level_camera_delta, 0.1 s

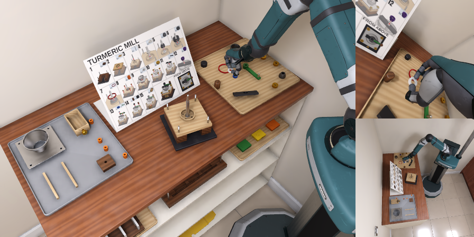R 212 940 992, -1 100 0, -38 -1 93, 9, tips 18 30 107, 18 62 108, 6 44 65. Base. Camera 1029, -1 78 62, 100 1 0

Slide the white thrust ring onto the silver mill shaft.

R486468481500495499491t500502499i501496498m500500500 B500500500
